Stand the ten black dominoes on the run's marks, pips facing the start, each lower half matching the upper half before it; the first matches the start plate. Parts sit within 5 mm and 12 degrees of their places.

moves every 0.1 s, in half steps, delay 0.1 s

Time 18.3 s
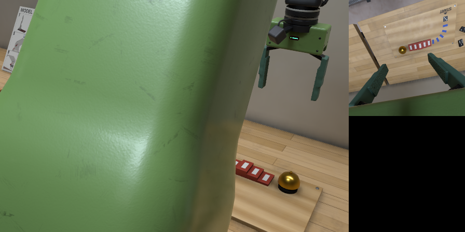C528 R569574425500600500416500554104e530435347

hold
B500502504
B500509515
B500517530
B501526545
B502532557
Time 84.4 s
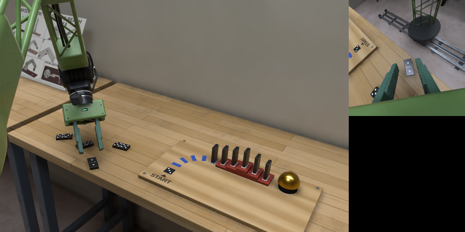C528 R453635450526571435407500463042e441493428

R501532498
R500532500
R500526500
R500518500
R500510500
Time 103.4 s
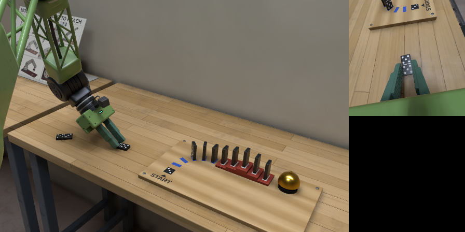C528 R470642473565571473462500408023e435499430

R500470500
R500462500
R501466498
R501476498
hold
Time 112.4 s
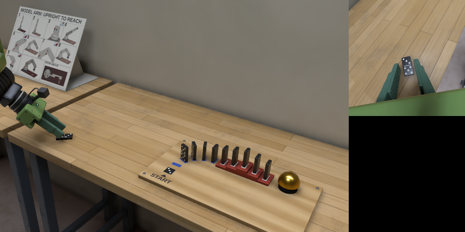C528 R425641486569571511516500401034e400498422

R500510500
hold
R500502500
R500500500500500500490
R500500500500500500481
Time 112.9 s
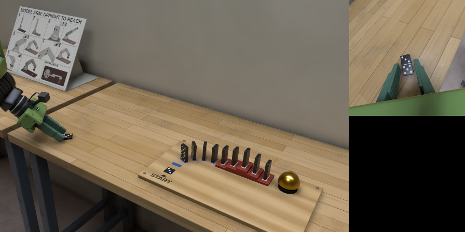C528 R425643486570571512517500401033e400499423

hold
hold
hold
R500492500
R500482500
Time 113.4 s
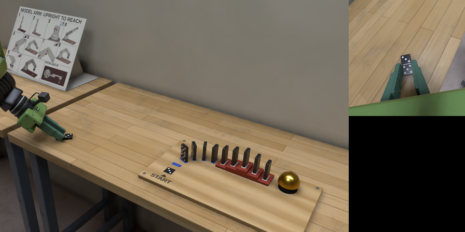C528 R425643486570571512517500401023e400498422

R500470500
R500464500
R501466498
R501476498
R500488500
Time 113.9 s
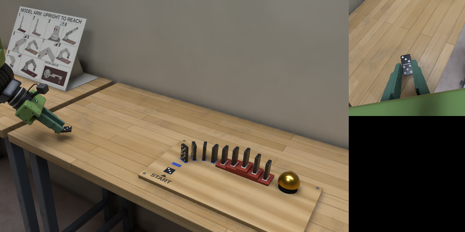C528 R425635485570571512517500401023e401492419

hold
hold
R503500499501502503500
R508500496503504505500
R520500490504512514500
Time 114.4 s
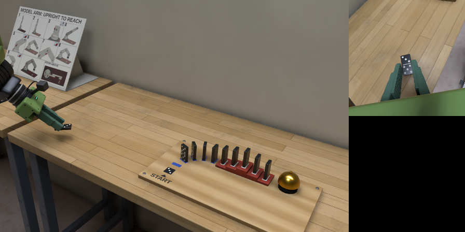C528 R425634485569572511515501401023e402491419

R534500479507522525500
R553496466514534542500
R562492457519546552500
R559488452520554557500
R546490454520554557500
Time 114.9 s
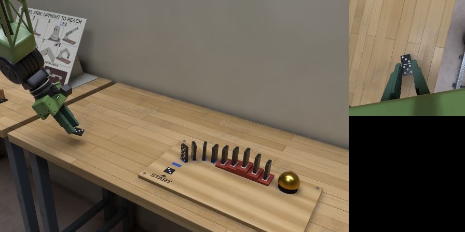C528 R437633477545589504484513402023e418480416

R540486460520552550500
R537484468520550544500
R555482473523554539500
R578480478532562533500
R589480478533564529500
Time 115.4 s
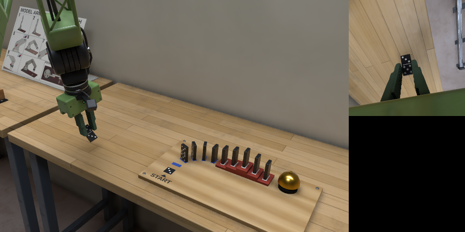C528 R453629467507599516429516432023e449462407

R581484475532562525500
R571488474528558524500
R559492472526554523500
R553494473524550524500
R561498473527552521500
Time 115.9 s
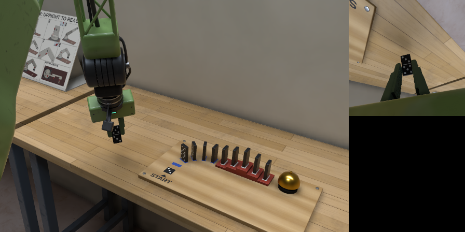C528 R471626460499592540402507482023e467457401

R576502472529554513500
R590506468528556505500
R599504464525556495500
R605506460526556489500
R606510458526554489500
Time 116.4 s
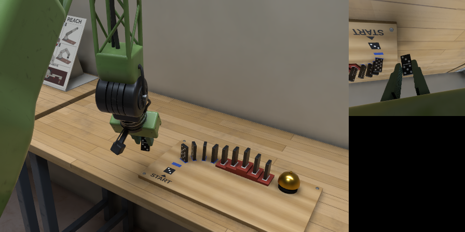C528 R495627451522579557406501534023e479461403

R590520474522542490500
R568526498515526492500
R540532513508514494500
R520530515
R507522513
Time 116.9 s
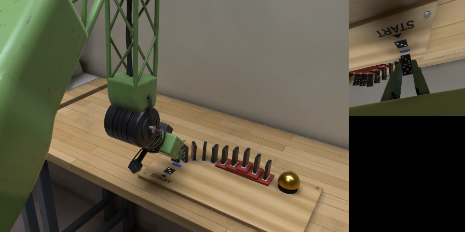C528 R511633450539570560416501554023e486473411

R501516504
hold
R500502500
R500500500
hold
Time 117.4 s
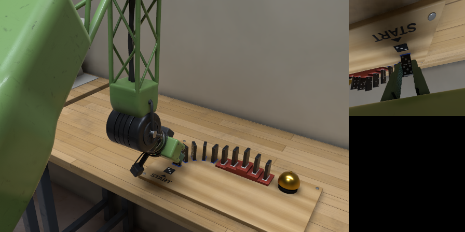C528 R511635450539570560416501554023e486475412

hold
hold
R500500500500500500519
hold
hold
hold
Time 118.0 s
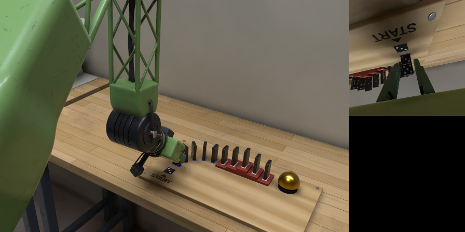C528 R511635450539570560416501554039e486475412

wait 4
R499498497
R495494494
R490480486
R484464476
R478434464497500501500
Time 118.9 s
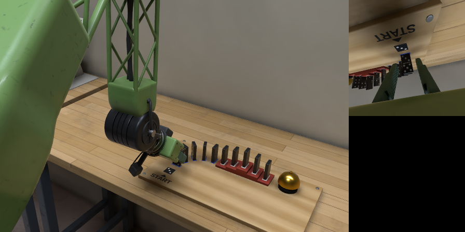C528 R510633449539570560416501554043e485473411

R475410459496500501500
R477392461
R480392471500500500500
R484410478502500501500
R488434484
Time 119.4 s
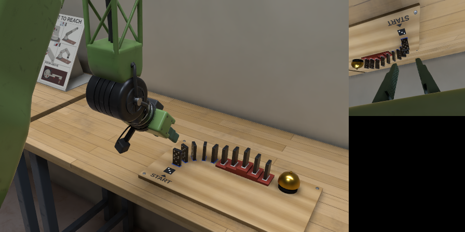C528 R504607439539571559416501554043e476445387

R495464494
R499482497
hold
hold
hold
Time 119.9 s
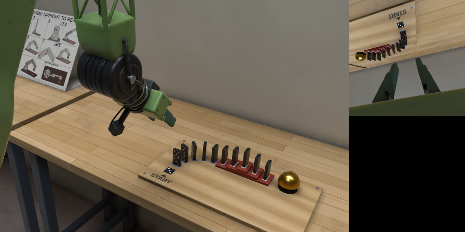C528 R503600437539571559416501554043e474441382

hold
hold
hold
hold
hold
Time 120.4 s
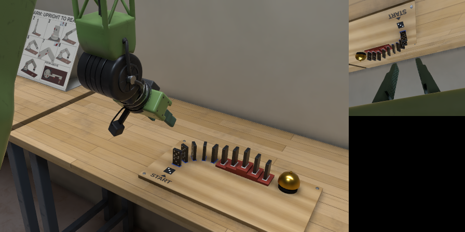C528 R503600437539571559416501554043e474441382

hold
hold
hold
hold
hold
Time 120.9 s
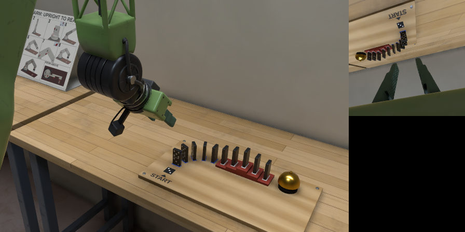C528 R503600437539571559416501554043e474441382

done
